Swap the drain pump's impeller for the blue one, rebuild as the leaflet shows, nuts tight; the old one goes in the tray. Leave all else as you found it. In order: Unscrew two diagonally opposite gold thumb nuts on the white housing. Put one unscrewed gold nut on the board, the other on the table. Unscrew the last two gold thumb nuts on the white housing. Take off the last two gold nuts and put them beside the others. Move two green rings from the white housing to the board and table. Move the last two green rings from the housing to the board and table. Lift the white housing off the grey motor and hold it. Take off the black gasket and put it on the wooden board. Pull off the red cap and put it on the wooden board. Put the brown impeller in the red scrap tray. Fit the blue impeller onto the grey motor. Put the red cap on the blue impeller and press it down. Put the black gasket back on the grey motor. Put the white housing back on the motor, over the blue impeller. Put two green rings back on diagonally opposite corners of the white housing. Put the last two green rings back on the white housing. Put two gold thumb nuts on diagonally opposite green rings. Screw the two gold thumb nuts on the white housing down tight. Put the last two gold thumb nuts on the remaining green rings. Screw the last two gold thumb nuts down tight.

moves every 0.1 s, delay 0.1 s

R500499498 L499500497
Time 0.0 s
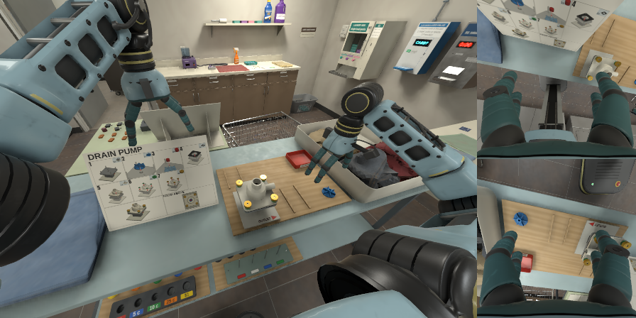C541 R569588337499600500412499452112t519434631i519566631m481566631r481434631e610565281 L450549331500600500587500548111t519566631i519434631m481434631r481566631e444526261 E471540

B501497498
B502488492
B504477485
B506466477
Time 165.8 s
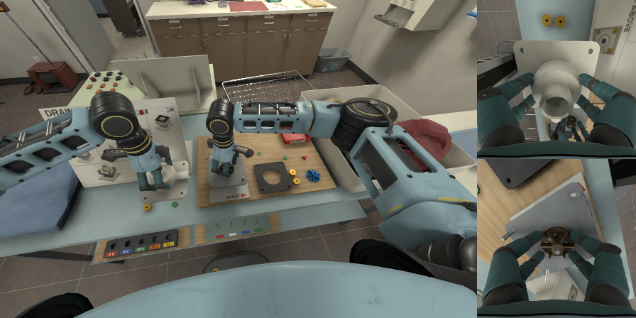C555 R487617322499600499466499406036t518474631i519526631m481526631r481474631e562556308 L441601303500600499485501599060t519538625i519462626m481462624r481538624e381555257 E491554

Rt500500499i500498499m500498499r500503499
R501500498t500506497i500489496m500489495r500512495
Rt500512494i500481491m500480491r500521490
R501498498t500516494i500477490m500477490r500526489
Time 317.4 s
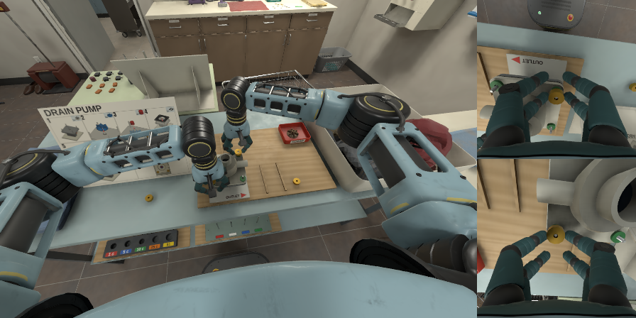C555 R496613341499600500403499474022t518481632i519519631m481516631r481484631e565553308 L476614301500600500404500473015t519514631i519483631m481481632r481520632e404564279 E491554

R501500498500504500500t500516492i500476488m500480489r500520489 L499500499500504500500t500497499i500502499m500506498r500493498
R505500499500525500500t500525487i500465478m500469480r500531480 L495500499500525500500t500489495i500513494m500518492r500480492
R509499499500548500500m500475483r500525483e506501499 L492499499500548500500t500482491i500525486m500532485r500467485
R511499497500566500500t500525488i500463478m500477485r500523485e510500498 L489499500500566500500t500478487i500531479m500540476r500460476
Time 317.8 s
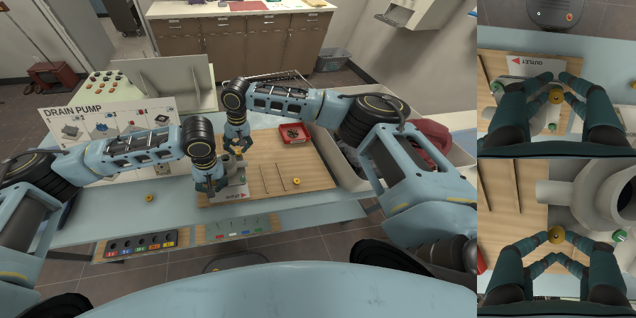C555 R497613340500600500402500482020t518482630i519518631m481505626r481495626e566553307 L476614301500600500402500481002t519508630i519490630m481481631r481519632e404564279 E491554

R512499495500573500500e511500498 L488500502500573500500t500482489i500526481
R511499493500575500500e510502498 L489500505500575500500i500526482r500461476
R509499491500575500500e509502498 L491500507500575500500
R507499489500575500500e508503498 L493500509501575500500
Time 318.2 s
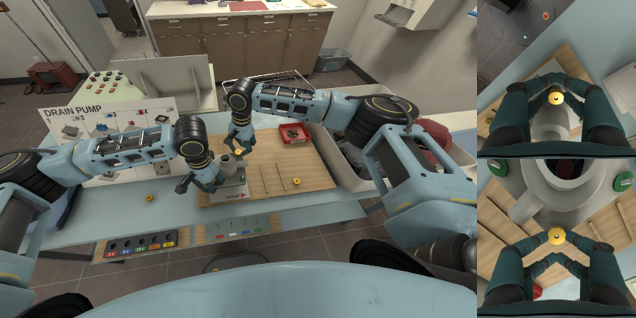C555 R500614339500600501419499559019t518483630i519518631m481505626r481495626e569554307 L472614303501600500419501559000t519504628i519494627m481482631r481517631e400561277 E491554

R505499488500571500500e507503498 L495500509501571500500
R503499491500550500500e504501499 L498500506501550500500
R502499495500526500500
R501499497 L500500500
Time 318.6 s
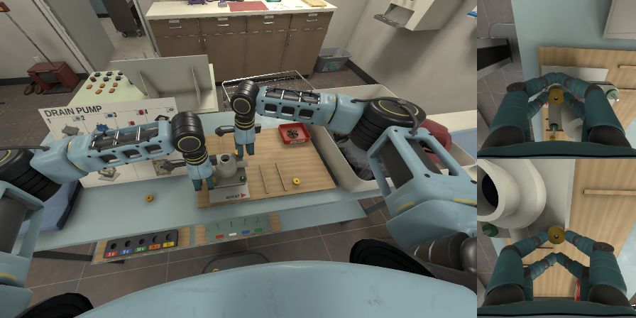C555 R502614336500600501488499599019t518483630i519518631m481505626r481495626e572555306 L470614306501600500487500599000t519504628i519494627m481482631r481517631e400559277 E491554

L500500499500502500500
hold
hold
R501499499t501519492i500471484m500482489r500518489 L500499498500500501500t500484490i500525483r500462476
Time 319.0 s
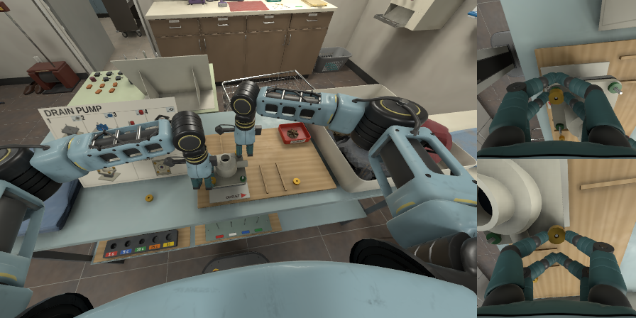C555 R502614336500600501495499600019t518483630i519518631m481505626r481495626e573554306 L471614307501600500495500600000t519504628i519494627m481482631r481517631e400559277 E491554

R501499500t500507498i500489496m500494497r500506497 L501498498t500492495i500516490m500530485r500471485
Rt500499500i500501500m500501500r500499500 Lt500508501i500497500m500510496r500490496
R500499501499497500500t500497500i500503500m500503500r500497500 L501498497500497500500t500519503i500482503m500495499r500506499
R499499503500476500500t500496500i500505500m500505500r500495500 L502498494501476500500t500519504i500481504m500493500r500507500
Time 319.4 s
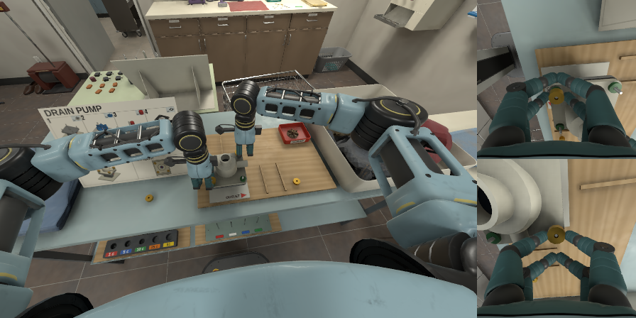C555 R502614336500600501495499600023t518480630i519520631m481507627r481493627e573554306 L471614306500600499495500600000t519508628i519494627m481482631r481519631e400559278 E491554

R497499507500452500500t500494500i500507500m500512502r500488502 L503498491501452500500t500513502i500484503m500492500r500507499
R495500509500434500500t500494500i500504500m500514503r500487503 L505499490500434500500
R493500509500427500500t500498500m500512503r500488503e488498503 L506499490500427500500m500498500r500501500
R491500507500425500500m500508503r500492503e487497503 L508500492500425500500e507506503
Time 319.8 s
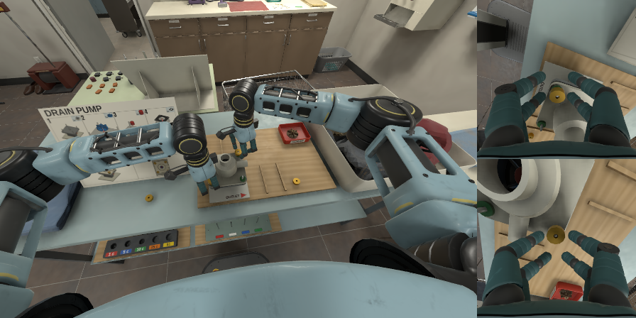C555 R501614339500600500443500582035t518474630i519525631m481518629r481482629e571555307 L472614304500600500443500582032t519525631i519476631m481474631r481526631e400560277 E491554

R489499505500425500500t500501501m500505502r500495502e488496502 L511500493500425500500m500501500
R489499502500425500500r500497501e488497502 L512500495500425500500
R489499499500429501500 L511500497500429499500
R492499498500450501500m500501500 L508500499501450499500
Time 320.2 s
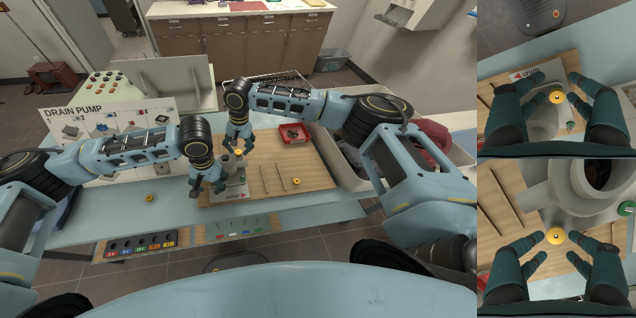C555 R498614341500600500400500507034t518475631i519525631m481524631r481476631e567553307 L475614301499600500400499507033t519525631i519475631m481475631r481525631e403562279 E491554

R496499499500474500500m500501500 L504500500501474500500
R499499499
R500499499501498500500
hold
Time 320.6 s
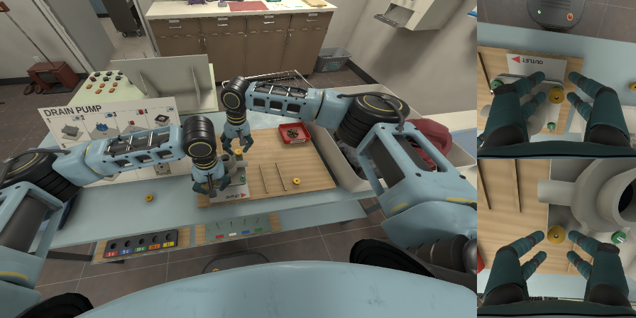C555 R496613341500600499404500474034t518475631i519525631m481525631r481476631e565553308 L477614302499600501404500473033t519525631i519475631m481475631r481525631e405564279 E491554

hold
Rt500507500i500495500m500494500r500505500 L500500498500500499500t500495500i500505500m500506500r500494500
Rt500513500i500489500m500488500r500511500 L500500498499500499500t500489500i500511500m500512500r500488500
Rt500513499i500489500m500488500r500511500 Lt500488500i500511500m500512500r500488500
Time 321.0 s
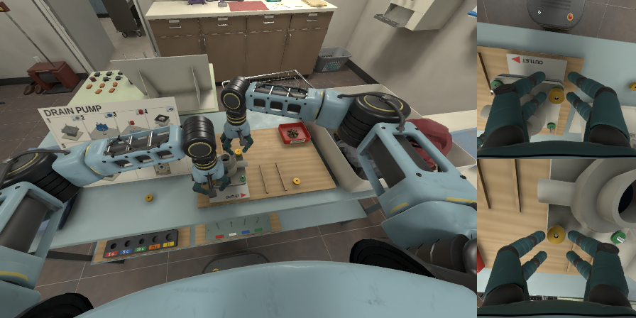C555 R496613341499600500404499473029t518478632i519523631m481522631r481478631e565553308 L477614301500600500404500474029t519522631i519477631m481477631r481523631e405564279 E491554

Rt500502499i500495500m500495500r500505500 L500500499t500499500i500501500m500501500r500499500
R500500498t500505497i500495497m500497498r500502498 Lt500501499i500502498m500505497r500494497
R500500498500505500500t500509496i500488495m500493496r500507496 L499501499500505500500t500498497i500507496m500511494r500488494
R504500499500525500500t500512495i500485493m500489494r500511494 L496500499500525500500t500493497i500512495m500515494r500484494
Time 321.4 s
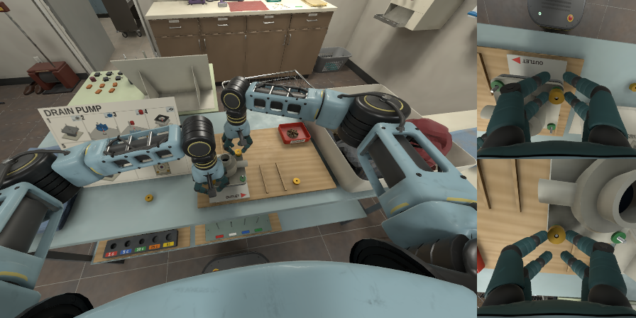C555 R496613341499600500404499474023t518481631i519520631m481514630r481486630e565553308 L477614301500600500403500474016t519517630i519484630m481481631r481520631e404564279 E491554

R508499499500549500500r500509496 L492499499500549500500r500485494
R510499497500566501500t501513496i500484495r500506498e510502498 L489499500500566499500t500497499i500505498
R511499495500573500500i500484495m500496499e510501498 L489499502501573499500m500514495
R510499493500575500500e510500498 L490499505501575499500
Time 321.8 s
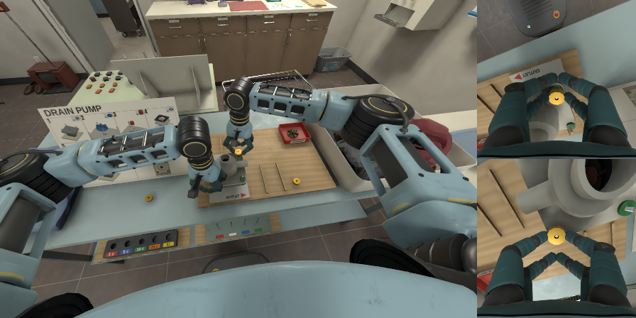C555 R499614340499600500404499529021t518482631i519519631m481506626r481493627e567554307 L474614302501600499404501529000t519510628i519494626m481482630r481519631e402563278 E491554

R509499491500575500500e510500498 L491499507501575500500
R506500490500575500500 L493499509501575500500
R504500489500571500500 L496499509501571500500
R502500492500551500500 L498499506500551500500
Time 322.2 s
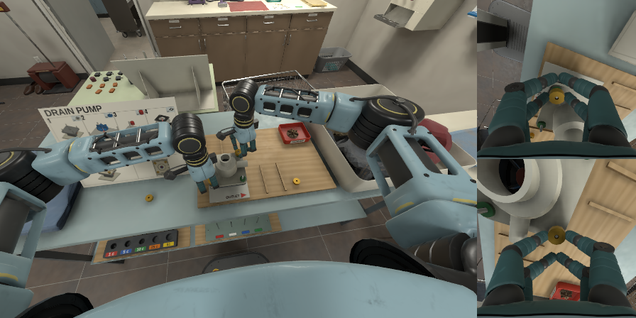C555 R501614338500600501462499593021t518482631i519519631m481506627r481493627e571554307 L471614305501600499462501593000t519510628i519494626m481482630r481519631e400560277 E491554

R502500496500528500500 L499499503
hold
L500499499501502500500
hold
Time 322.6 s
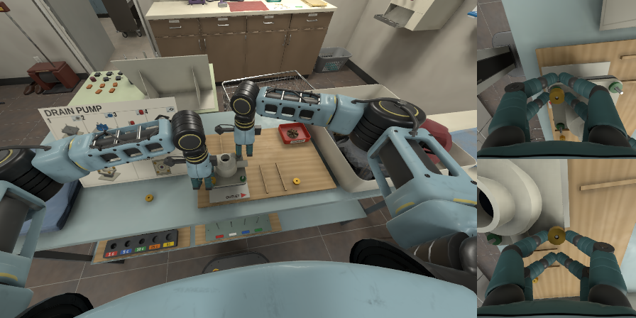C555 R502614336500600501496499600021t519482631i519519631m481506627r481493627e573555306 L471614307501600499495501600000t519510628i519494626m481482630r481519631e400560277 E491554

hold
Rt500510497i500486495m500497499 L500500499500500501500
R501500500500499500500t500504498i500494498m500499499r500501499 L501501500t500503501i500497501m500510496r500488496
Rt500499500i500501500m500501500r500499500 Lt500509503i500489504m500502499r500497499
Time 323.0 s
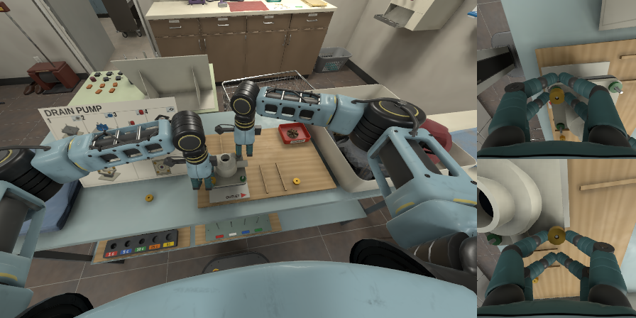C555 R502614336500600501496499600021t518482631i519519631m481506627r481493627e573555306 L471614307500600499495501600000t519510628i519494626m481482630r481519631e400560277 E491554

R501500501500496500500t500497500i500503500m500503500r500497500 L501500499501496500500t500513503i500483504m500494500r500504500
R501500504500476500500t500496500i500505500m500505500r500495500 L501500495501476500500t500512502i500484504m500493501r500506501e500499500
R499500507500452500500t500493500i500507500m500512502r500489502 L502500491501452500500t500507501m500493501r500506501
R497499509500434499500i500503500m500514503r500488503e492496502 L504500489500434500500m500496500
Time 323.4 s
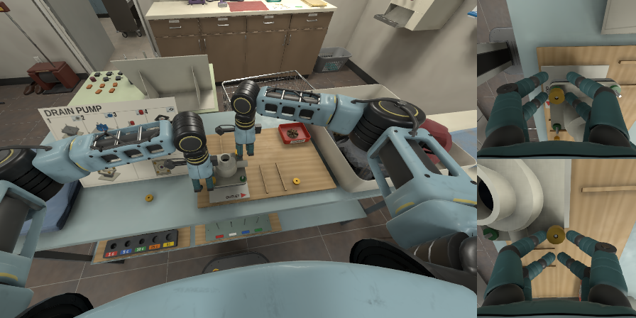C555 R502614337500600501480499598029t518478631i519523631m481510627r481489627e572555306 L471614306500600500480500598028t519523631i519479630m481477631r481523631e400560277 E491554

R494499508500427500500t500498500m500512503r500489503e489495503 L507500489500427500500m500499500r500501500
R492499507501425500500m500508502r500492502e488496503 L509500491500425500500
R490499505501425500500e487497503 L511500493500425500500
R489499503501425500500m500503501r500497501e486498503 L512500496500425499500
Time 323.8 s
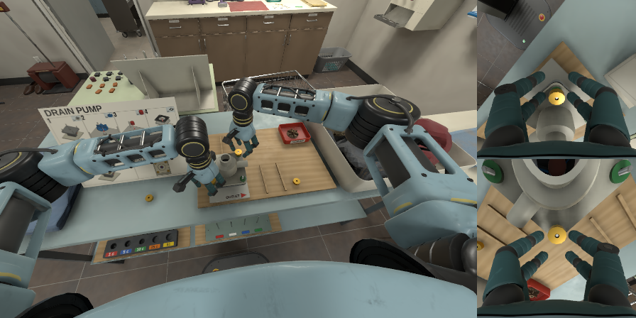C555 R500614340499600500413499549035t518474631i519525631m481523630r481477630e570554307 L473615302500600500413499549033t519525631i519476631m481475631r481525631e401562278 E491554

R489499501500429500500e488498502 L511500497500429499500
R492499499500450500500 L508500498500450499500
R496499499500474500500 L504499499500474500500
hold
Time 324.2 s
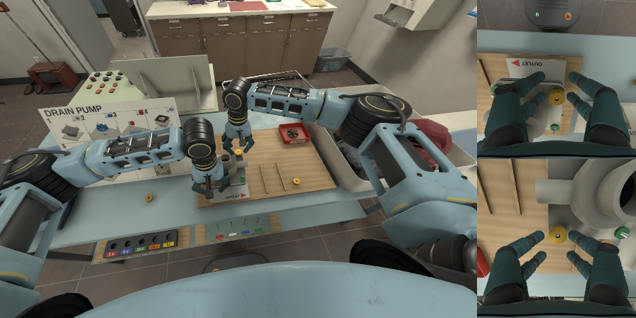C555 R497614341499600500403499477034t518475631i519525631m481525631r481475631e566553308 L477615301500600500403500477033t519525631i519475631m481475631r481525631e404565279 E491554

hold
hold
R500499498501500500500t500506500i500494500m500494500r500506500 L500499499t500494500i500506500m500505500r500494500
R499499497t500512500i500488500m500488500r500512500 Lt500488500i500512500m500511500r500488500
R499499497t500513500i500488500m500488500r500512500 L500498499t500488500i500512500m500512500r500488500
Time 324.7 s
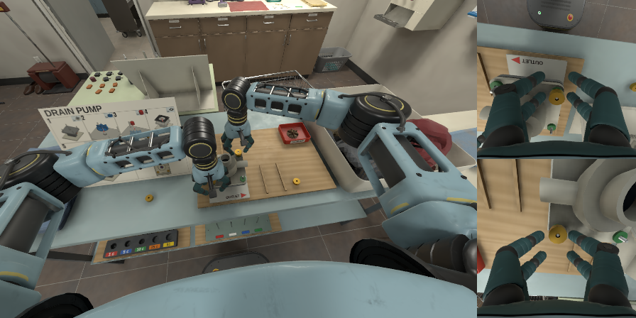C555 R497614341499600500404499474032t518476631i519524631m481524631r481476631e565553308 L477614301500600500403500474031t519524631i519476631m481476631r481524631e405565279 E491554

Rt500500499i500498499m500499499r500501499 Lt500500499i500502500m500503500r500497500
Rt500503497i500493496m500497497r500503497 Lt500501499i500502498m500504498r500494497
R500500498500503500500t500508495i500486493m500492495r500508495 L500500499500503499500t500498497i500506496m500510495r500488494
R504499498500522500500t500510496i500485494m500489495r500511495 L496500498500522499500t500492497i500512495m500515494r500483493
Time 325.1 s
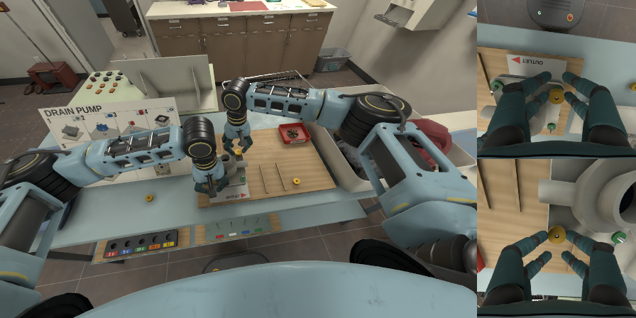C555 R497614341499600501404499474024t518480631i519520631m481516630r481484630e565553308 L477614301500600500403500474016t519517630i519485631m481480632r481520632e405565279 E491554

R507498498500544500500t500511496i500484494m500490496r500510496 L493499498500544500500
R510498497500561500500m500494498r500506498 L490498500501561500500t500497499i500506498
R510499497500563500500r500503499e509501498 L490498501501563500500i500502499
R507499497500546500500t501510497 L493499501500546500500
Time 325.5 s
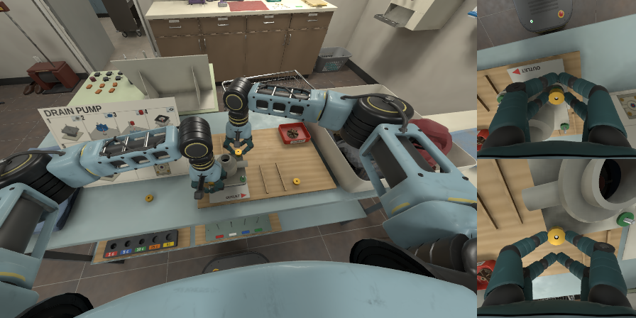C555 R498614340500600501401500514021t518481630i519519630m481507626r481493626e567554307 L475614301501600500401501514000t519510628i519495627m481481631r481519631e402564278 E491554

R504499499500525500500
Rt501508498i500487496m500499500r500500501 L500499501500508501500
Rt501510497i500485495m500498499r500502500
Rm500497499r500503499
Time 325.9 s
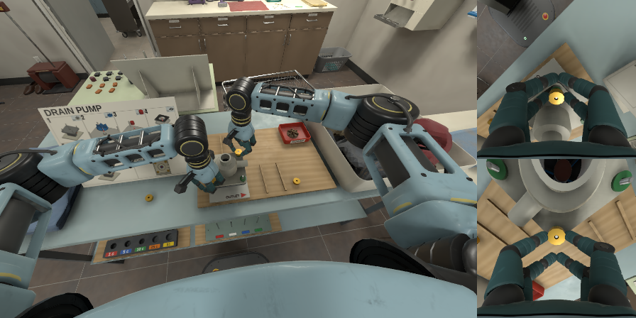C555 R500613340500600501415500552021t518482630i519519630m481507627r481493627e569553307 L473614302501600500414501552000t519510628i519495626m481481631r481519631e401562277 E491554

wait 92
Rt500506498i500491497m500498499r500502499 Lt500501500i500499500m500512495r500487495
Rt500501500i500499500m500499500r500501500 Lt500506502i500492503m500505498r500494498
Rt500498500i500502500m500502500r500498500 Lt500513503i500483504m500496500r500503500
Rt500496500i500504500m500504500r500496500 Lt500514503i500481504m500493500r500507500
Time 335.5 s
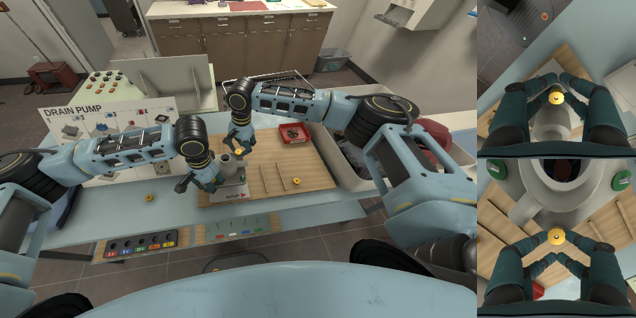C555 R500613340500600501415499552023t518481631i519520631m481507627r481493627e569553307 L473614302500600500414500552005t519513629i519491628m481481631r481519631e401562278 E491554

Rt500493500i500507500m500512502r500488502 Lm500493500r500508500
Rt500493500i500507500m500514503r500486503 Li500492501r500506500
Rt500497500i500503500m500513503r500487503 Lt500502500m500498500r500502500
Rm500509502r500491502
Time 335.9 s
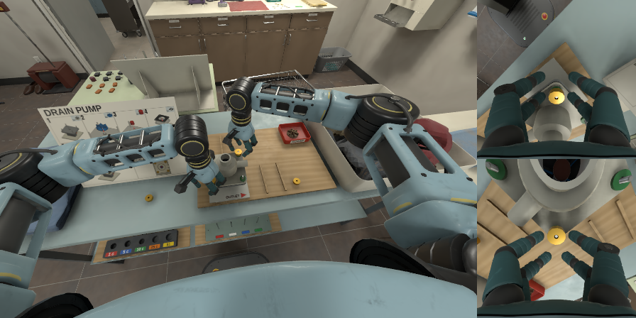C555 R500613340500600501415499552037t518474631i519526631m481518629r481482629e569553307 L473614302500600500415500552033t519525631i519475631m481474631r481526631e401562277 E491554

Rm500506501
Rr500497501
R500496499 L500497499
R500489499r500498500 L500490499
R506482496500497500500r500499500 L493484500500498500500
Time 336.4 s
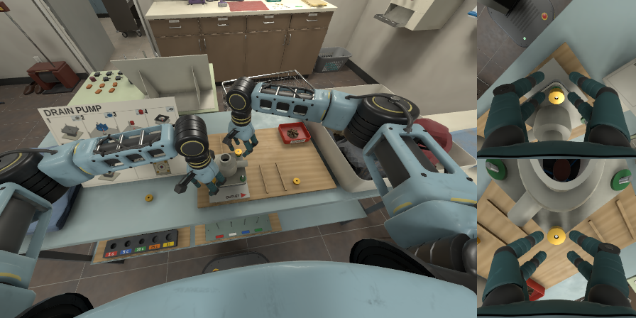C555 R500613340500600501415499552036t518474631i519526631m481525630r481475631e569553307 L473614302500600500415500552035t519526631i519475631m481474631r481526631e401562277 E491554

R519479489500491500500 L480482501500492500500
R535481481500485500500 L463486502500485500500
R550487474500480500500 L447494503500480500500e462491469
R560493470499478500500 L436502503500479500500
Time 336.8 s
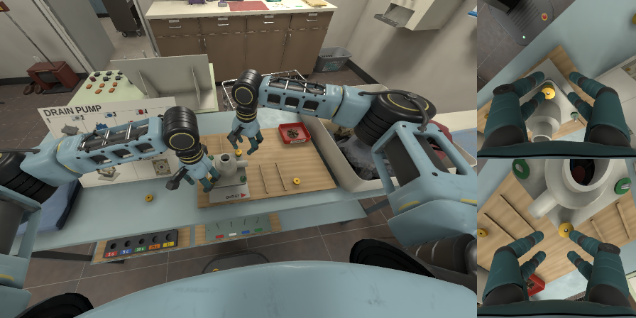C555 R505607337499600501411499545036t518474631i519526631m481525631r481474631e575551305 L467608303500600500411500545035t519526631i519475631m481474631r481526631e397560275 E491554

R565501467499478499500 L430508504500478500500
R567508465499478499500 L429514503500479501500
R568514464499479499500e556500454 L429519503500479501500
R566521464499479499500 L431525503500479501500
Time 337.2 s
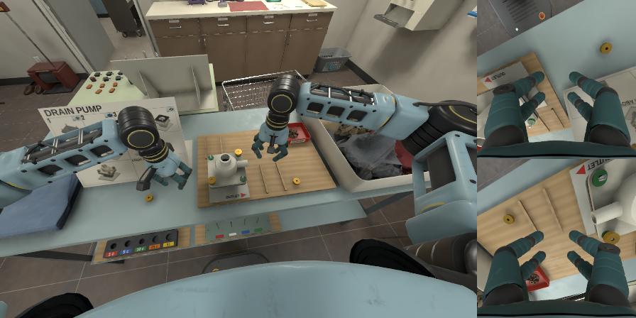C555 R526606327499600502402498521036t518474631i519526631m481525631r481474631e596551295 L444610305501600500402501521035t519526631i519475631m481474631r481526631e382558260 E491554

R563529467498479499500 L434531503500479501500
R555537471499481499500 L442536502500481501500
R542543478499484499500 L454538502500484501500
R528542485499489499500 L468536501500488501500
